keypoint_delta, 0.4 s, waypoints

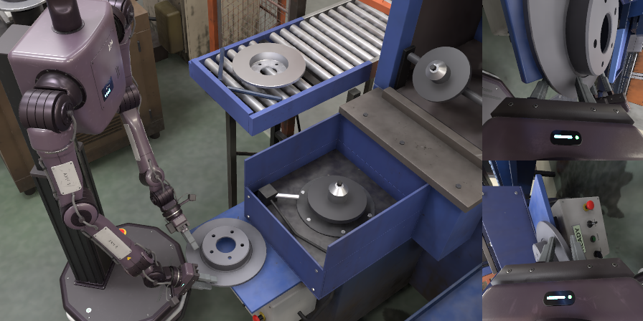R -106 1543 924, 83 53 16, -51 85 -13, 30. L -173 1546 1076, 51 66 -55, 27 -73 -63, 51. Camera 2149, 0 72 69, 100 0 0

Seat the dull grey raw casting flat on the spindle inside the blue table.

R500500501485526495515476503 L499500501497512510506487489
